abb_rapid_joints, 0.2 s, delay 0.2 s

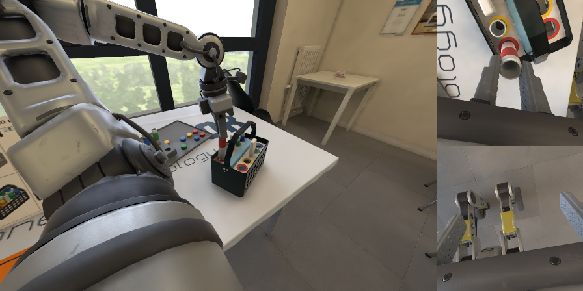R joints 107 49 -70 112 -65 115 -109, 351 -198 1047, 0 0 -100, 0 -100 0, 110. L joints 26 131 -24 127 -56 66 2, 296 391 968, 17 -3 -99, -23 -97 -1, 23. Torso joints 303. Base. Head 58 36. Camera 87 74 1192, 43 69 -59, 85 -53 0
T_ROB_R: MoveAbsJ [107.2,48.9,-69.9,111.7,-65.1,115.3,-109.5], vmax, fine, tool0;
T_ROB_R: g_MoveTo 110.0;
T_ROB_L: MoveAbsJ [25.9,130.9,-23.5,126.8,-56.1,65.8,1.6], vmax, fine, tool0;
T_ROB_L: g_MoveTo 22.8;
Set_torso [302.6];
Set_base [0.0,0.0,0.0];
Set_head [58.0,35.9];

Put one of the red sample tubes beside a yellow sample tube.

T_ROB_L: MoveAbsJ [23.9,129.3,-26.8,129.3,-60.7,60.8,3.8], vmax, fine, tool0;
T_ROB_L: g_MoveTo 0.0;
Set_head [57.9,35.9];
